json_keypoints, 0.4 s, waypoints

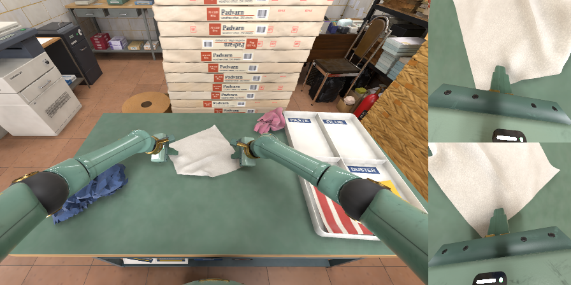R 592 -88 838, 40 43 -81, 90 0 44, 0. L 611 177 838, 40 -41 -82, -90 0 -44, 0. Base. Head 0 48. Camera 120 0 1453, 67 0 -74, 0 -100 0
{"right": {"points": [544.0, -139.2, 935.7, 582.9, -87.8, 833.9, 600.8, -87.8, 842.8]}, "left": {"points": [563.2, 226.4, 936.5, 602.4, 176.6, 834.1, 620.3, 176.7, 842.9]}, "base": [0.0, 0.0, 0.000], "head": [0.001, 0.836]}

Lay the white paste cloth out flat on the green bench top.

{"right": {"points": [512.4, -144.2, 936.2, 545.1, -93.5, 832.1, 563.6, -93.5, 839.8]}, "left": {"points": [525.1, 222.0, 937.0, 558.4, 171.3, 833.0, 576.8, 171.4, 840.8]}, "base": [-0.1, 0.0, 0.000], "head": [0.000, 0.836]}
